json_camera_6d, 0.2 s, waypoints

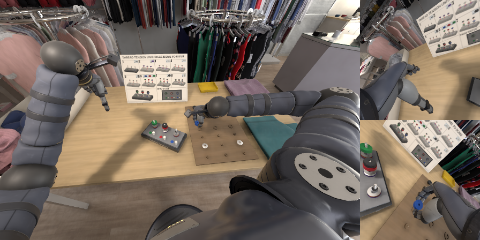R 92 14 624, 0 68 74, -24 -72 66, 24, tips 15 26 124, 23 65 125, 7 65 126, -10 40 64, -21 40 58. L -305 -83 490, 0 67 74, 47 65 -59, 96, tips 15 12 123, 21 -106 124, 4 -106 125, -13 -107 122, -28 -104 102. Base. Camera 544, 0 -67 -74
{"right": {"position": [0.092, 0.014, 0.624], "rotation": [-0.971, 0.178, -0.162, -0.241, -0.716, 0.656], "gripper": 0.024, "thumb": [0.015, 0.026, 0.124], "index": [0.023, 0.065, 0.125], "middle": [0.007, 0.065, 0.126], "ring": [-0.010, 0.040, 0.064], "little": [-0.021, 0.040, 0.058]}, "left": {"position": [-0.305, -0.083, 0.490], "rotation": [0.881, -0.350, 0.318, 0.472, 0.651, -0.594], "gripper": 0.096, "thumb": [0.015, 0.012, 0.123], "index": [0.021, -0.106, 0.124], "middle": [0.004, -0.106, 0.125], "ring": [-0.013, -0.107, 0.122], "little": [-0.028, -0.104, 0.102]}, "base": [0.000, 0.000, 0.000]}

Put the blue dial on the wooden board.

{"right": {"position": [0.106, 0.025, 0.642], "rotation": [-0.971, 0.178, -0.162, -0.241, -0.717, 0.654], "gripper": 0.021, "thumb": [0.015, 0.030, 0.123], "index": [0.023, 0.065, 0.125], "middle": [0.007, 0.064, 0.125], "ring": [-0.010, 0.040, 0.064], "little": [-0.021, 0.040, 0.058]}, "left": {"position": [-0.305, -0.083, 0.490], "rotation": [0.881, -0.350, 0.318, 0.472, 0.651, -0.594], "gripper": 0.096, "thumb": [0.015, 0.012, 0.123], "index": [0.021, -0.106, 0.124], "middle": [0.004, -0.106, 0.125], "ring": [-0.013, -0.107, 0.122], "little": [-0.028, -0.104, 0.102]}, "base": [0.000, 0.000, 0.000]}
